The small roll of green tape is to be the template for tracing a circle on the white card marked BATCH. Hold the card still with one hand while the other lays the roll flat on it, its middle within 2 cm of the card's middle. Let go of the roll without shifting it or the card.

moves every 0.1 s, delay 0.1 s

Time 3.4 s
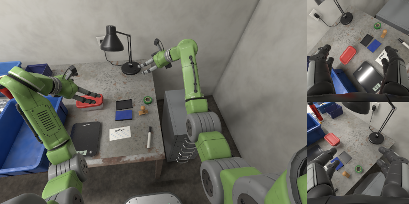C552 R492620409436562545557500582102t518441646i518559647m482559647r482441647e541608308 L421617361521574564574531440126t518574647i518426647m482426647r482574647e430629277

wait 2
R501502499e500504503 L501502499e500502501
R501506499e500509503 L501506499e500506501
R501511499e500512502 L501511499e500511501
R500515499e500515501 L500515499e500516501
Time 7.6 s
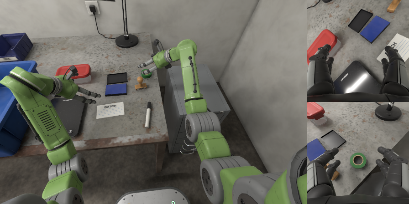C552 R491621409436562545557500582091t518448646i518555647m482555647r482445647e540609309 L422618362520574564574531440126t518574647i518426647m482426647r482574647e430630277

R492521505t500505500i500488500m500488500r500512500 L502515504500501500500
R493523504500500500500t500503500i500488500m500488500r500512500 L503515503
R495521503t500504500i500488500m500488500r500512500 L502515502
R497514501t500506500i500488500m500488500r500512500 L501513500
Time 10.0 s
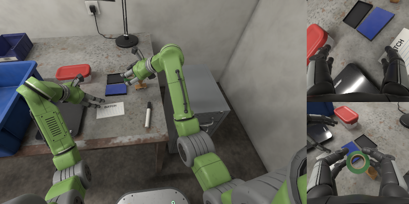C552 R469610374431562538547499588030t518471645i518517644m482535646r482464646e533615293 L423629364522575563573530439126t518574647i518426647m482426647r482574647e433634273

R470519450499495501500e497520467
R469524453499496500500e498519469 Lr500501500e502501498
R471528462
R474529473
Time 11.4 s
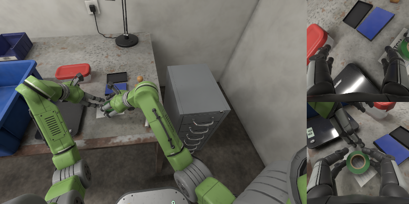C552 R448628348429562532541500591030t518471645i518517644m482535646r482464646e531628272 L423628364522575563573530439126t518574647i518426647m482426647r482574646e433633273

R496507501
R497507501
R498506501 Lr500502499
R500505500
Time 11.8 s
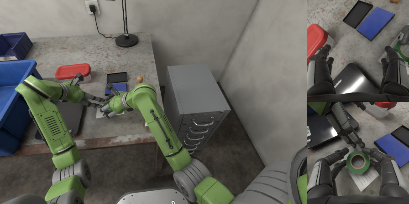C552 R447631349429562533541500591030t518471645i518517644m482535646r482464646e531628273 L423628364522575563573530439126t518574647i518426647m482426647r482574647e433633273

R500503499
Lr500502499
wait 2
Rt500499500i500502500m500486498r500514498 Lr500502498
Rt500493500i500511502m500494499r500506499
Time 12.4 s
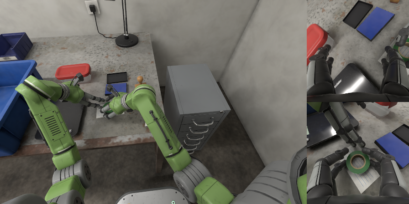C552 R446633349429562533541500591030t518471645i518517644m482535646r482465646e531629272 L423628364522575563573530439126t518574647i518426647m482426647r482574647e433633273

Rt500486501i500523503m500506500r500494500
Rt500484501i500527502m500511500r500489500
Rm500512500r500488500 Lr500502500
Ri500510500m500507500r500490500
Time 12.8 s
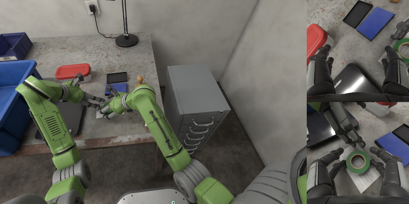C552 R446633349429562533541500591069t518456646i518541647m482543647r482458646e531629272 L423629364522575563573530439126t518574647i518426647m482426647r482574646e433634273

Rr500493500
Lr500502500
R501497499r500499500
R503492499r500502500
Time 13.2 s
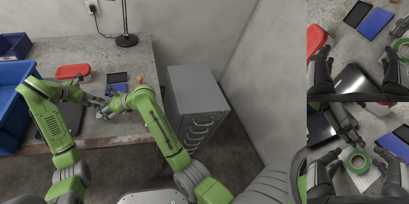C552 R446633349429562533541500591077t518453646i518546647m482547647r482450646e531629272 L423628364522575563573530439126t518574647i518426647m482426647r482574647e433633273

R507485497r500503500 L500499500
R511478495 L500492500
R514471493 L498481499
R517469492 L494468498r500499500
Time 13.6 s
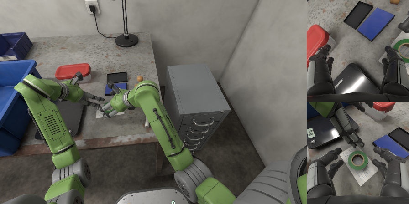C552 R450626347429562533542499591077t518453646i518547647m482547647r482452646e532627272 L422626364521575563573530439126t518574647i518426647m482426647r482575646e433633274

R518471491 L491462498
R518472491 L488462498500500501500
R516476492 L487466498
R512482494 L490474498
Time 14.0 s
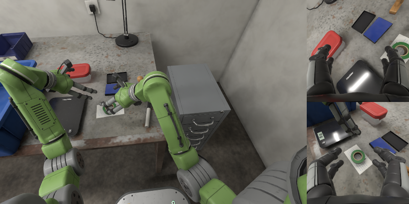C552 R457613344429562533542499591077t518453646i518547647m482547647r482453646e533624272 L418611364521574564573532439126t518574647i518426647m482426647r482574646e428626281

R508489496 L494484498
L498493499
hold
hold
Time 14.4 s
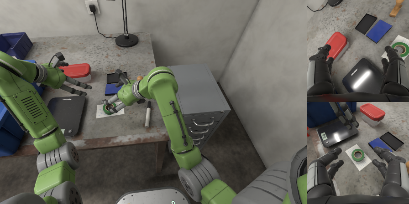C552 R460609343429562533542499591077t518453646i518547647m482547647r482453646e534622272 L415605363521575563573531439126t518574647i518426647m482426647r482574646e424620284

R501499499
hold
hold
L500499499
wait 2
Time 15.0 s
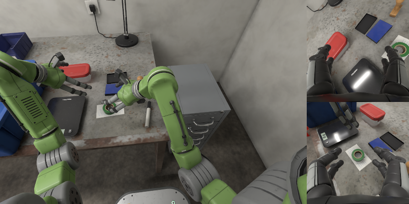C552 R460609343429562533541500591077t518453646i518547647m482547647r482453646e534621272 L415605363521575563573532439126t518574647i518426647m482426647r482574646e424620284

hold
hold
hold
hold
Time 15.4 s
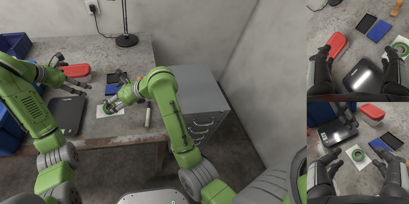C552 R460609343429562533541500591077t518453646i518547647m482547647r482453646e534622272 L415605363521575563573532439126t518574647i518426647m482426647r482574646e424620284

hold
hold
hold
hold
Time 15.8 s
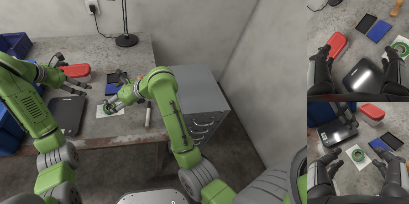C552 R460609343429562533541500591077t518453646i518547647m482547647r482453646e534622272 L415605363521575563573532439126t518574647i518426647m482426647r482574646e424620284

done
